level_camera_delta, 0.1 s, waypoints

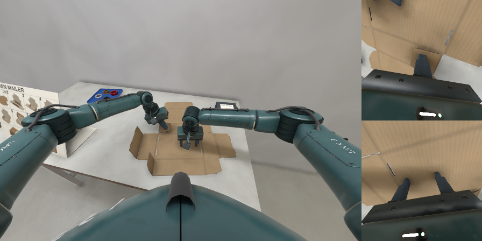R 41 514 348, 0 100 9, -100 0 -2, 64. L -86 500 450, 37 93 1, -93 37 -1, 0. Base. Head 0 45. Camera 529, 0 70 71, 100 0 0

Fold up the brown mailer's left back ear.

R500513500500500501501 L479477501500500500500 B500500500 E498499
